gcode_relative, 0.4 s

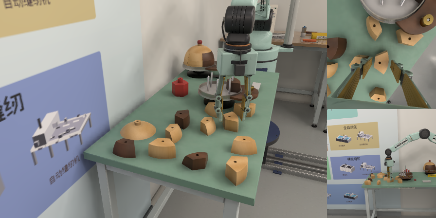R 994 -265 56, 0 0 -100, -11 99 0, 71. Base. Camera 1923 -397 512, -90 -12 -43, -12 99 -2

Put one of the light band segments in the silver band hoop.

G91 G1 X-0.3 Y0.2 Z-9.7
